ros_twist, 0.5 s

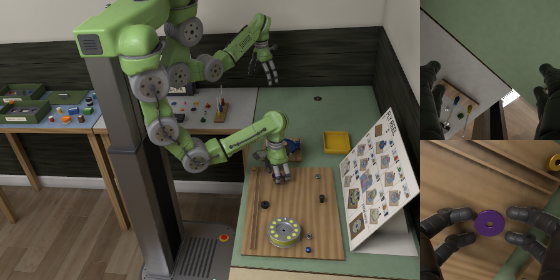R 431 -7 6, 0 0 -100, -45 89 0, 38, tips 18 -27 130, 18 27 130, -18 27 130, -18 -27 130. L 333 485 179, 0 0 -100, 70 -71 0, 126, tips 18 74 147, 18 -74 147, -18 -74 147, -18 74 147. Base. Camera 538 -1178 1041, -24 78 -58, 97 21 -12

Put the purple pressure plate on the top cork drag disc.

right_twist: {linear: {x: 0.000, y: 0.000, z: -0.001}, angular: {x: 0.00, y: 0.00, z: 0.00}}
right_gripper: {position: 0.025}
right_thumb: {thumb_x: 0.000, thumb_y: 0.012, thumb_z: 0.000}
right_index: {index_x: 0.000, index_y: -0.015, index_z: 0.000}
right_middle: {middle_x: 0.000, middle_y: -0.015, middle_z: 0.000}
right_ring: {ring_x: 0.000, ring_y: 0.015, ring_z: 0.000}
left_twist: {linear: {x: 0.000, y: 0.000, z: 0.000}, angular: {x: 0.00, y: 0.00, z: 0.00}}
left_gripper: {position: 0.126}
left_thumb: {thumb_x: 0.000, thumb_y: 0.000, thumb_z: 0.000}
left_index: {index_x: 0.000, index_y: 0.000, index_z: 0.000}
left_middle: {middle_x: 0.000, middle_y: 0.000, middle_z: 0.000}
left_ring: {ring_x: 0.000, ring_y: 0.000, ring_z: 0.000}
cmd_vel: {linear: {x: 0.000, y: 0.000}, angular: {z: 0.000}}
